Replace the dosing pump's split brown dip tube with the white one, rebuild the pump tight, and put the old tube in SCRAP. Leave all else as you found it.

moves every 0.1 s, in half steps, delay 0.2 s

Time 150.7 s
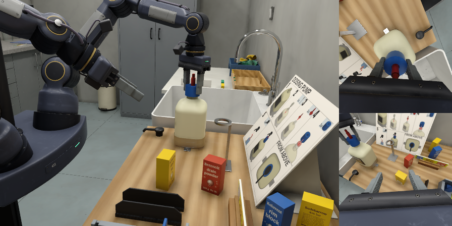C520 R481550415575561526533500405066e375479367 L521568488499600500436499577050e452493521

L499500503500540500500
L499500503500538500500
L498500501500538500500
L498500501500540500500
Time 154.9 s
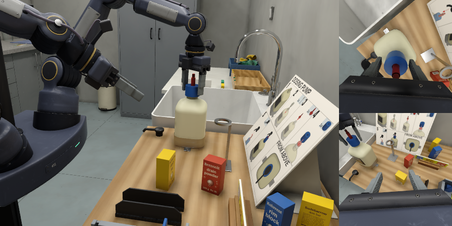C520 R481550415575561526533500405066e375479367 L521568488500600500571500430068e448487506

L497498499499392498500
L498500501500394500500
L498498501500394500500
L498498501500396500500e499500481
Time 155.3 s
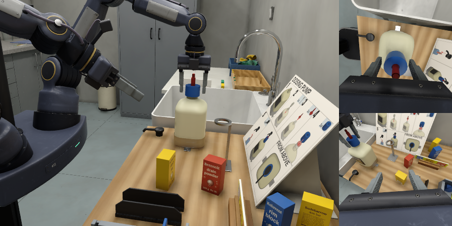C520 R481550415575561526533500405066e375479367 L521568488500600500600500498068e447486502

L498498501500396500500
L498498501500402500500
L498498501502436499500
hold
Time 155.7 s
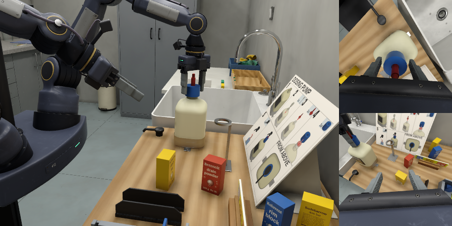C520 R481550415575561526533500405066e375479366 L521568488500600500574500567068e447486497

L498500501500496500500
hold
L498498501499500498460
L498498501499500498460
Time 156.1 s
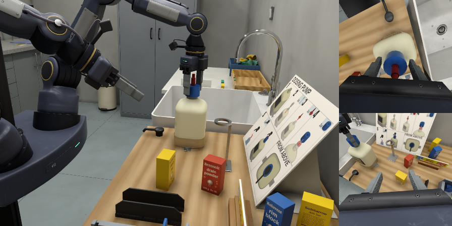C520 R481550415575561526533500405066e375479366 L521568488500600501560500580068e447485495

L498498501500500500460
hold
L497498499500500500460
L498498501500500500490
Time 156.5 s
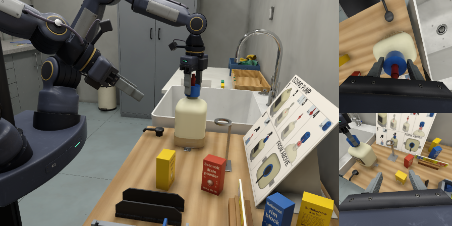C520 R481550415575561526533500405066e375479366 L521568488500600500560500580052e447485495

L498498501500500500490
L498498501500500500490
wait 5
L499498503500516500500
L499498503500532500500
L499500503500540500500
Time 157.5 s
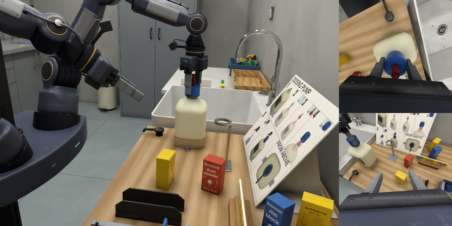C520 R481550415575561526533500405066e375479366 L521568488500600500560500580051e447485495

L499500503500540500500
L498498501500542500500
L498498501500540500500
L498498501500540500500
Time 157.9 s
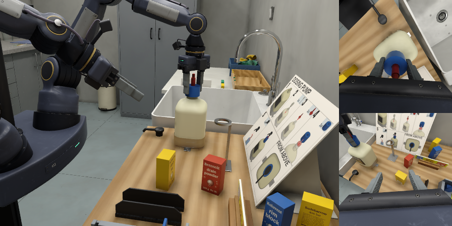C520 R481550415575561526533500405066e375479366 L521568488500600501580500560051e447485496

L498498501500540500500
L498498501500540500500
L498498501500540500500
L498498501500540500500
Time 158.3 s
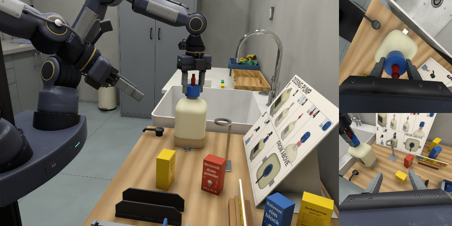C520 R481550415575561526533500405066e375479366 L521568488500600501594500535051e447486498

L498498501500540500500
L498498501500540500500
L498498501500540500500
L498498501500540500500
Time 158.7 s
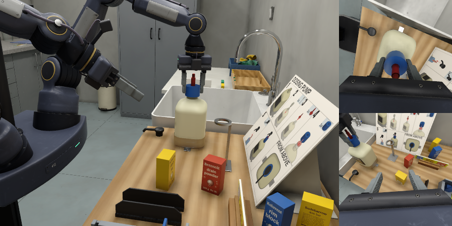C520 R481550415575561526533500405066e375479366 L521568488500600501600500507051e448486500

L498498501500540500500
L498498501500540500500
L498498501500540500500
L498500501500540500500
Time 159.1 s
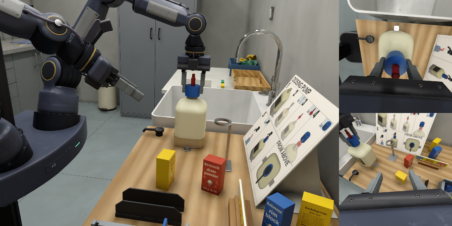C520 R481550415575561526533500405066e375479366 L521568488500600500598500478051e448486502

L498500501500540500500
L498500501500540500500
L498500501500538500500
L498500501500540500500
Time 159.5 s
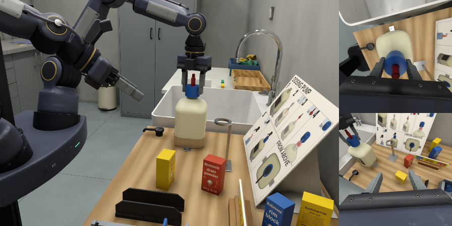C520 R481550415575561526533500405066e375479366 L521568488501600500587500451051e448486504

L498500501500540500500
L498500501500540500500
L498500501500540500500
L497500503500540500500
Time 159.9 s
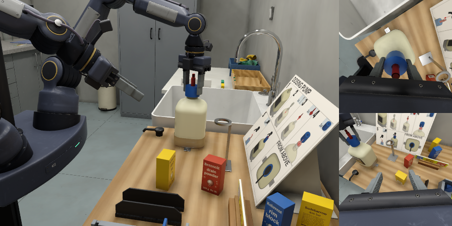C520 R481550415575561526533500405066e375479366 L521568488501600500570500428051e448487506

L497500503500538500500
L496500501500538500500
L496500501500540500500
L498500501501540502500
